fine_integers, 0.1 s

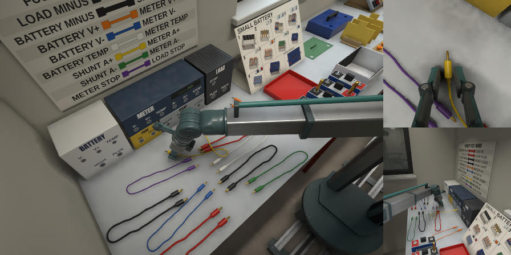R 693 -619 19, 20 -31 -93, -85 -53 0, 23. Base. Camera 850 -235 700, -33 -51 -80, -79 61 -6
69265,-61899,1865,25547,-14145,4951,2293,0,0,0

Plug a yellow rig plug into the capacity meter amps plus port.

69272,-61899,1768,25554,-14157,4933,0,-1,-3,-5
